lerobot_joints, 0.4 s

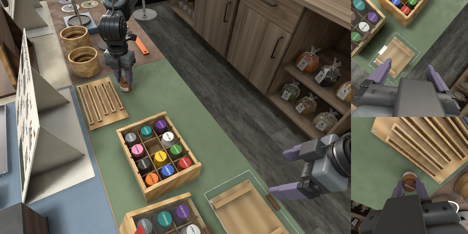R joints -41 -1 17 110 -29 -67 10, 150 -318 854, 0 0 -100, 5 -100 0, 33. L joints 30 40 -41 79 -80 -16 2, 430 229 969, -11 -41 -91, -97 25 0, 94. Torso joints 652. Base. Camera 711 61 1415, -61 -19 -77, -31 95 1
{"right_j1.pos": -41.2, "right_j2.pos": -0.7, "right_j3.pos": 17.4, "right_j4.pos": 109.5, "right_j5.pos": -28.6, "right_j6.pos": -67.2, "right_j7.pos": 10.2, "right_grip.pos": 35, "left_j1.pos": 30.4, "left_j2.pos": 39.7, "left_j3.pos": -41.5, "left_j4.pos": 78.8, "left_j5.pos": -80.4, "left_j6.pos": -15.9, "left_j7.pos": 1.5, "left_grip.pos": 100, "t1.pos": 651.8, "forward.pos": 0.0, "left.pos": 0.0, "turn_left.pos": 0.0}

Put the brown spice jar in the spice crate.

{"right_j1.pos": -41.7, "right_j2.pos": 11.1, "right_j3.pos": 10.9, "right_j4.pos": 108.7, "right_j5.pos": -36.9, "right_j6.pos": -63.6, "right_j7.pos": 29.9, "right_grip.pos": 31, "left_j1.pos": 30.4, "left_j2.pos": 39.6, "left_j3.pos": -41.5, "left_j4.pos": 78.6, "left_j5.pos": -80.3, "left_j6.pos": -15.9, "left_j7.pos": 1.4, "left_grip.pos": 100, "t1.pos": 652.8, "forward.pos": 0.0, "left.pos": -0.2, "turn_left.pos": 0.0}
